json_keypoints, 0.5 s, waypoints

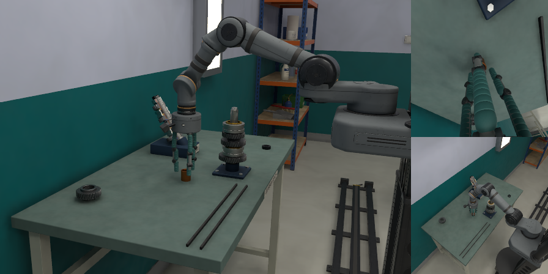R 639 10 44, 0 0 -100, -98 -18 0, 53. Base. Camera 116 1285 516, 32 -91 -25, -94 -34 2
{"arm": {"points": [639.1, 10.0, 163.5, 674.9, 16.5, 43.5, 603.4, 3.5, 43.5]}, "base": [0.0, 0.0, 0.000]}

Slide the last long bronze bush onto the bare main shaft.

{"arm": {"points": [639.1, 10.0, 163.4, 661.8, 14.0, 43.4, 616.8, 5.8, 43.3]}}
